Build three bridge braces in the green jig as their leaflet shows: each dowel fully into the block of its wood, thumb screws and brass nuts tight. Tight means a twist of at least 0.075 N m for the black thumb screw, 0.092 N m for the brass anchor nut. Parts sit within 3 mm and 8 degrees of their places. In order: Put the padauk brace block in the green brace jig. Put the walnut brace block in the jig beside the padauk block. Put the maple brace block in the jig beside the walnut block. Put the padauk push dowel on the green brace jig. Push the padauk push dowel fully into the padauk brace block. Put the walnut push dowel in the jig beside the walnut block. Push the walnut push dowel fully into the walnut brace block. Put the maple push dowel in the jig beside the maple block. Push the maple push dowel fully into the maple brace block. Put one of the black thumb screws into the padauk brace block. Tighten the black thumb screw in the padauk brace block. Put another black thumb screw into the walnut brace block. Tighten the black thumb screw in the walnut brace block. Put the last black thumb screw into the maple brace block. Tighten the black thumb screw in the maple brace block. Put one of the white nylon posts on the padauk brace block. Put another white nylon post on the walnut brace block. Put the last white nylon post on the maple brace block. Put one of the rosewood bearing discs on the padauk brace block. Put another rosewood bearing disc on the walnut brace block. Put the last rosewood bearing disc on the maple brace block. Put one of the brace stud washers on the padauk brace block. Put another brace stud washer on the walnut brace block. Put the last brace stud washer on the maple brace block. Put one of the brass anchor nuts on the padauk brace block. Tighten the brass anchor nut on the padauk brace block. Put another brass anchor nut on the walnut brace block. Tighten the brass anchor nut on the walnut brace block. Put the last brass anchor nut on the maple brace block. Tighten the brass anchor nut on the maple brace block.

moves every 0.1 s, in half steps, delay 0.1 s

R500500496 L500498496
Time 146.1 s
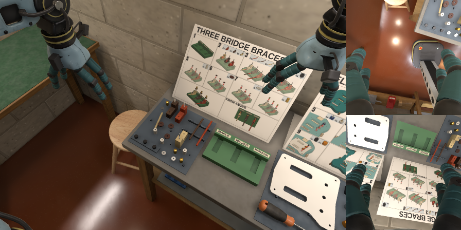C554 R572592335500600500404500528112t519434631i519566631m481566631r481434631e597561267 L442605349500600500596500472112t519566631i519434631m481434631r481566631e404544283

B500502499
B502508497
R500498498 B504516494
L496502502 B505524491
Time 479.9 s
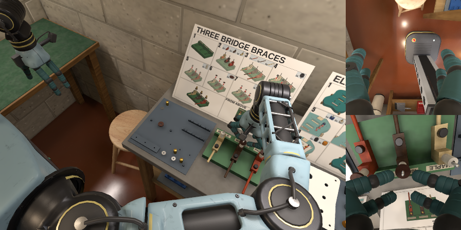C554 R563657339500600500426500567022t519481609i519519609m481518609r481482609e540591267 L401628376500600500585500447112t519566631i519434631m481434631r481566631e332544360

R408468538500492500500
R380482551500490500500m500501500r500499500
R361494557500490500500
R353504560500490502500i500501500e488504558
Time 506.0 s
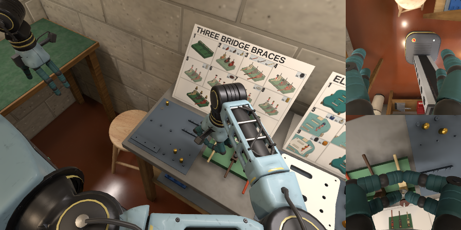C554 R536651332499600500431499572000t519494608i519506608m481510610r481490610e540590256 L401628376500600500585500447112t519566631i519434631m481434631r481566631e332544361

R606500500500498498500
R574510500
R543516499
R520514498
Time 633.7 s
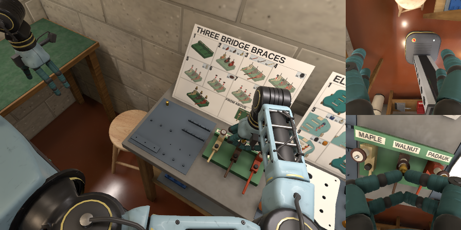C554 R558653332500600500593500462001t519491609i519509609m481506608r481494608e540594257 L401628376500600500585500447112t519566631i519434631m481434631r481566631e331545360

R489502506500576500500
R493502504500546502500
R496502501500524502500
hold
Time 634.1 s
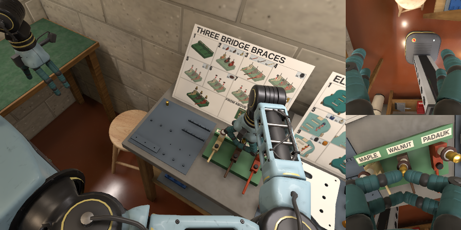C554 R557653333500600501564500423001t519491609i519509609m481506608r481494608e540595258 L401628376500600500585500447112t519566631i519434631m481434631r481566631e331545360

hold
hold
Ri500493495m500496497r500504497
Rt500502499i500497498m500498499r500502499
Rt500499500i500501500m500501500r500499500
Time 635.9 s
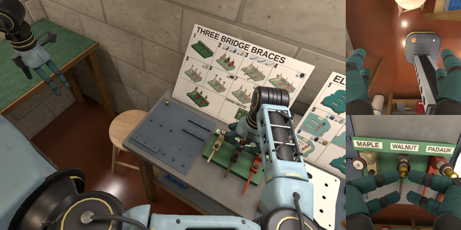C554 R558654332500600500593500462009t519488609i519513609m481512609r481488609e540594257 L401628376500600500585500447112t519566631i519434631m481434631r481566631e332545360

R522500499500354500500e501498512
R521498504500352500500e501494516
R518498508500352500500
R515498513502352500500
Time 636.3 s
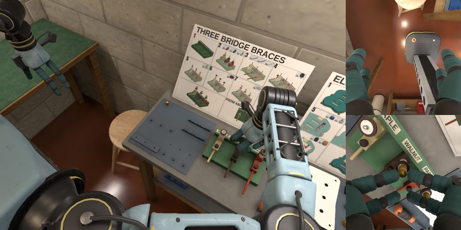C554 R562654332499600500590501543009t519488609i519513609m481512609r481488609e540594258 L401628376500600500585500447112t519566631i519434631m481434631r481566631e332545360

R514498515500354500500
R510498518502354500500
R505498522500354500500
R501498522500352498500e497498525
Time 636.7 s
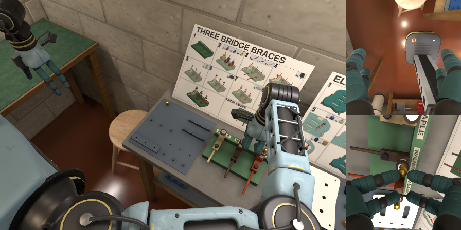C554 R565654334499600500529501596009t519488609i519513609m481512609r481488609e540594262 L401628376500600500585500447112t519566631i519434631m481434631r481566631e331545360

R494498522500352498500e500492527
R490498521502352500500
R486498519500354500500
R483498516500354500500
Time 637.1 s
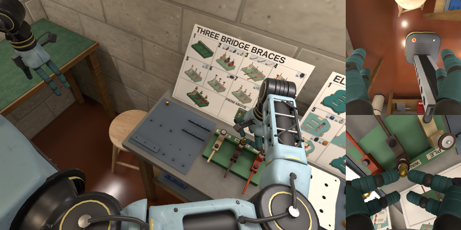C554 R564654338500600499448500586009t519488609i519513609m481512609r481488609e540593266 L401628376500600500585500447112t519566631i519434631m481434631r481566631e331545360

R480500511500354500500
R477500507500354500500
R474498504500352500500e500494498
R475498499502352500500
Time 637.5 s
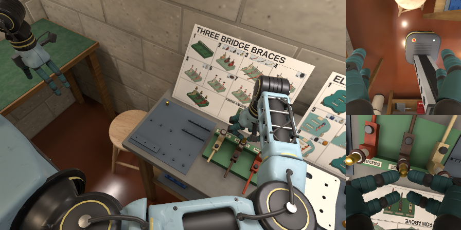C554 R561654340500600499402500520009t519488609i519513609m481512609r481488609e540594267 L401628376500600500585500447112t519566631i519434631m481434631r481566631e331545360

R476498493502354500500
R479500488500362500500
R483498487500374500500
R485498489500398500500
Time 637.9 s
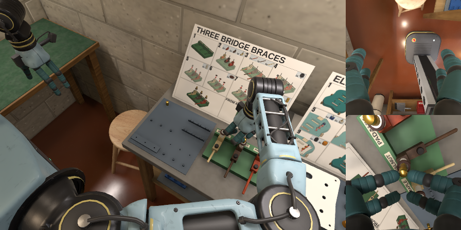C554 R557654339501600500418501442009t519488609i519513609m481512609r481488609e540593265 L401628376500600500585500447112t519566631i519434631m481434631r481566631e331545360

R490498492500428500500
R494498493500456500500
hold
hold
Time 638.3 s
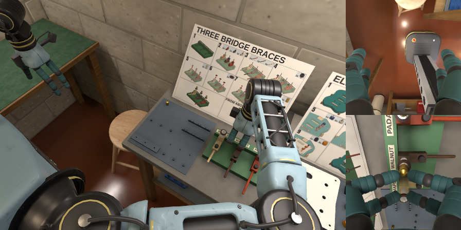C554 R556654338501600500448500415009t519488609i519513609m481512609r481488609e540593263 L401628376500600500585500447112t519566631i519434631m481434631r481566631e331545360

hold
hold
Rt500502500i500497500m500497500r500503500
Rt500505500i500495500m500495500r500505500
Rt500505500i500495500m500495500r500505500
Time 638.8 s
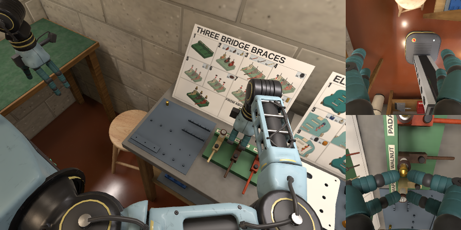C554 R556654338500600500449500414007t519489609i519512609m481511609r481489609e540593263 L401628376500600500585500447112t519566631i519434631m481434631r481566631e331545360

Rt500505500i500495500m500495500r500505500
Rt500501499i500498499m500499499r500501499
Rt500502497i500496496m500497497r500503497
Ri500496496
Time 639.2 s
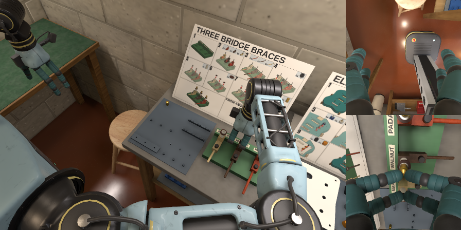C554 R556653338501600500449500414002t519491610i519509610m481507609r481493609e540593263 L401628376500600500585500447112t519566631i519434631m481434631r481566631e331545360

Rt500504498i500495497m500496498r500504498
Ri500494497m500496498r500504498
R498500498500504500500
R500500500500510500500t500505498i500493496m500495497r500505497
R500500500500514500500t500505497i500492495m500494496r500506496
R500500500500518500500
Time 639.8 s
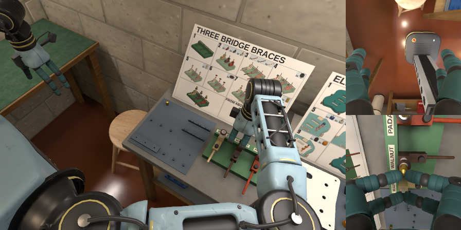C554 R556653338501600500448500415001t519492609i519509609m481506608r481494608e540593263 L401628376500600500585500447112t519566631i519434631m481434631r481566631e331545360

R502500502500532500500t500506495i500491493m500493495r500507495
R503500505500552500500e500494508
R506504507500568500500t500507495i500489492m500493494r500508494
R508506507500576500500
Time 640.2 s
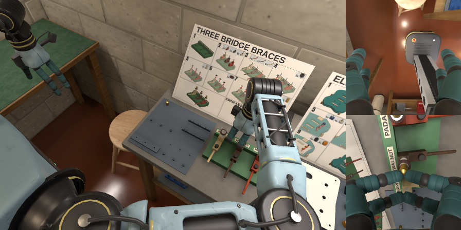C554 R557653339501600500434500424001t519492609i519509609m481505608r481494608e540593264 L401628376500600500585500447112t519566631i519434631m481434631r481566631e331545360

R510510506500578500500m500491493r500509493
R511514504500578500500t500508494i500488491
R511518504502578500500
R513520501502580500500t500509494i500487490m500490492r500510492
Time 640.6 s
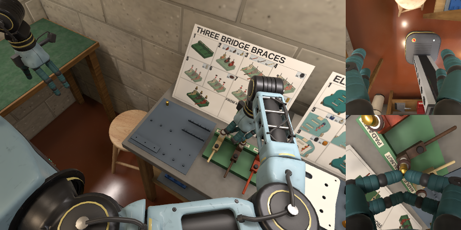C554 R558654340501600499409501459001t519492609i519509609m481505608r481495608e540593266 L401628376500600500585500447112t519566631i519434631m481434631r481566631e331545360

R512520499502580502500
R512520499500580502500t500510494i500486490m500489491r500511491
R512520497500580502500
R511520496500580500500t500510493i500485489m500488490r500512490
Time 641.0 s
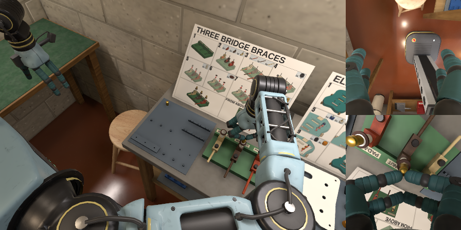C554 R560654341501600499400501502002t519492608i519509608m481505608r481495608e539594268 L401628376500600500585500447112t519566631i519434631m481434631r481566631e331545360

R511520494502580500500e499504496
R512518491502578500500t500511493i500484488m500487489r500513489e501498494
R512518489502580500500
R512518487502580500500t500512493i500483488m500486488r500514488
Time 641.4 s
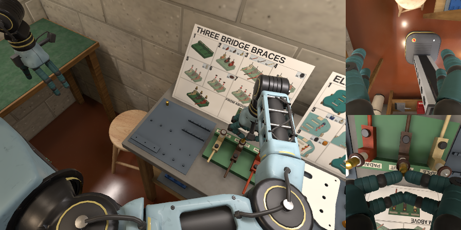C554 R562654340500600499411501545002t519491608i519509608m481505608r481495608e539594268 L401628376500600500585500447112t519566631i519434631m481434631r481566631e332545360

R510518488502580500500t500512492i500482487m500486487r500514487
R510518488502580500500
R507518486502576500500
R505518487500568498500i500482485r500515486
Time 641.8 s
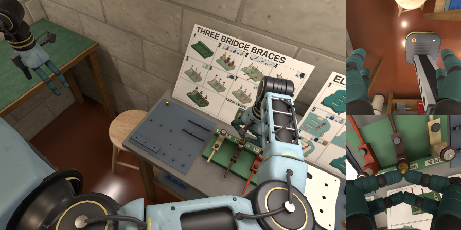C554 R564654339500600499439500579002t519491608i519509608m481505608r481495608e539594267 L401628376500600500585500447112t519566631i519434631m481434631r481566631e332545360

R504518489500554498500
R502518491500540498500
R501518494500526498500
hold
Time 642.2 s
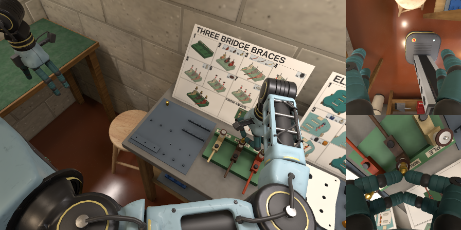C554 R564654338499600499468500595002t519491608i519509608m481505608r481495608e540594266 L401628376500600500585500447112t519566631i519434631m481434631r481566631e332545360

R501518496
hold
hold
R501512496
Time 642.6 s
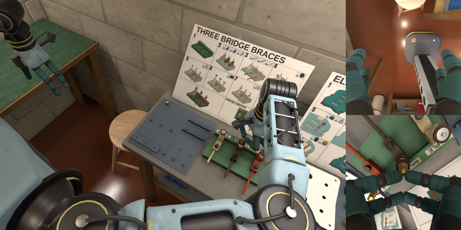C554 R564654337499600499473500596002t519491608i519509608m481505608r481495608e540594266 L401628376500600500585500447112t519566631i519434631m481434631r481566631e332545360

R501504496t500510494i500486490m500489490r500511490
R500500498t500503498i500495497m500496497r500504497
R500498498t500499500i500501500m500501500r500499500
Rt500497500i500503500m500503500r500497500
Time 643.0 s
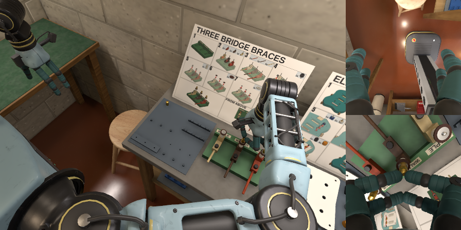C554 R565654337499600499473501596002t519491608i519509608m481506608r481494608e540594266 L401628376500600500585500447112t519566631i519434631m481434631r481566631e332545360

Rt500497500i500504500
Rt500497500i500502500
hold
Rm500504500r500496500
Rt500500501i500500501m500504501r500496501
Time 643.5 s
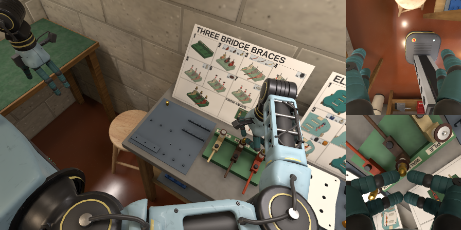C554 R565654337500600499473501596008t519488608i519512608m481508608r481492608e540594265 L401628376500600500585500447112t519566631i519434631m481434631r481566631e331545360

R498498498502494500500
R498498500502482500500t500500501m500502501
R495498505500454500500
R490500510500414500500r500499500
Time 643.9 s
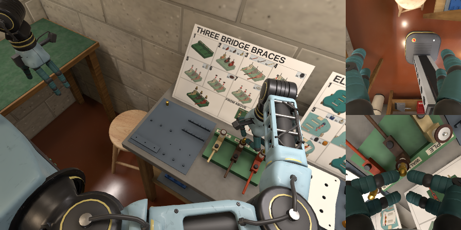C554 R565654337500600500470500595008t519488609i519512609m481512609r481488609e540594265 L401628376500600500585500447112t519566631i519434631m481434631r481566631e331545360

R486500513500382500500e499496515
R483500514500364500500e499496513
R480498512500364500500e498496511
R479500509500374500500e499498506
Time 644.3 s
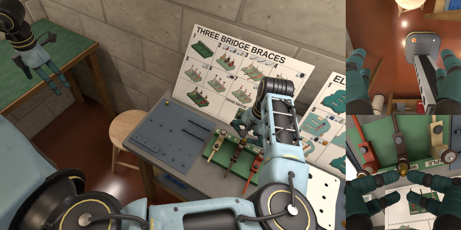C554 R563654339500600500424500564009t519488609i519512609m481512609r481488609e540594267 L401628376500600500585500447112t519566631i519434631m481434631r481566631e332545360

R482500504500394500500e500496500
R486500501500422500500
R492496500500450500500
R494498499
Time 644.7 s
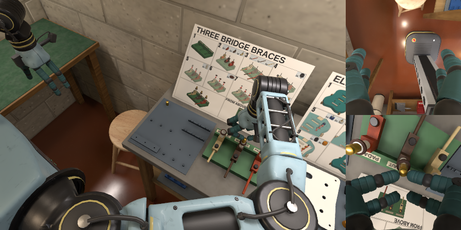C554 R561654341500600500400500507009t519488609i519512609m481512609r481487609e540593267 L401628376500600500585500447112t519566631i519434631m481434631r481566631e331545360

hold
hold
hold
hold
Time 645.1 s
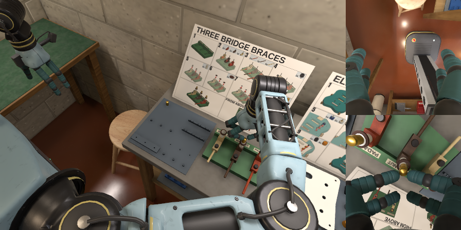C554 R560654341500600499400500495009t519488609i519512609m481512609r481487609e540593267 L401628376500600500585500447112t519566631i519434631m481434631r481566631e331545360

Rt500505500i500495500m500495500r500505500
hold
Rt500505500i500495500m500495500r500505500
Rt500499500i500501500m500495500r500505500
Rt500502498i500497498m500497498r500502498
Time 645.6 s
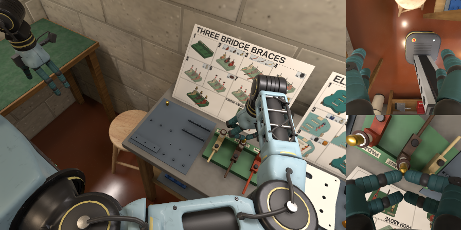C554 R560653341500600499400500496002t519491609i519509609m481507609r481493609e540593267 L401628376500600500585500447112t519566631i519434631m481434631r481566631e331545360

Rt500507495i500490493m500492493r500508493
R500498498500502500500t500511492i500484487m500486487r500514487
R500498498500508500500t500512490i500482485m500485486r500515486
R500500498502514500500i500482484
R502500498502518500500r500514488
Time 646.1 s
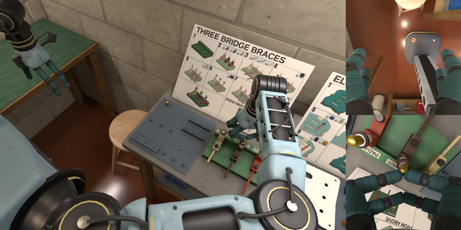C554 R560654341500600499400500498001t519491609i519509609m481505607r481495607e540593267 L401628376500600500585500447112t519566631i519434631m481434631r481566631e331545360

R503500497500528500500
R505500497500544500500
R507502496500558500500
R509506494500568500500
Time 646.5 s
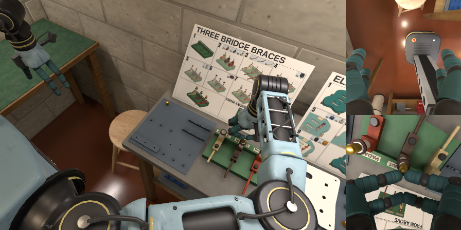C554 R561653341500600500401500516001t519491609i519509609m481505607r481495607e540593267 L401628376500600500585500447112t519566631i519434631m481434631r481566631e331545360

R509510494500572500500
R509512492500574500500
R509516492500574500500
R510520492500574500500
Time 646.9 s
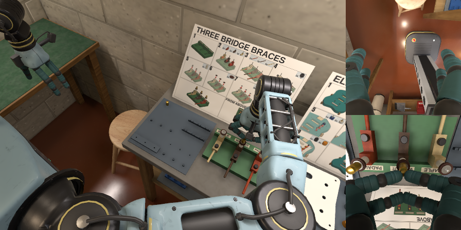C554 R562654340500600499415500553001t519491608i519509609m481505607r481495607e539594267 L401628376500600500585500447112t519566631i519434631m481434631r481566631e331545360

R510520490500574498500
R510520488500572498500
R508520488500570498500e501502494
R508518488500566500500e499500488
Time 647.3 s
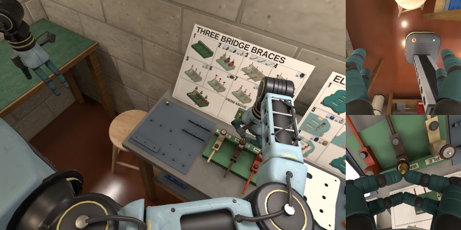C554 R564654339500600499443501582002t519491608i519509608m481505607r481495607e539595267 L401628376500600500585500447112t519566631i519434631m481434631r481566631e332545360

R506518490502554500500e499502488
R504518491502540498500e502500491
R503518495500526498500e501500496
Re499504496
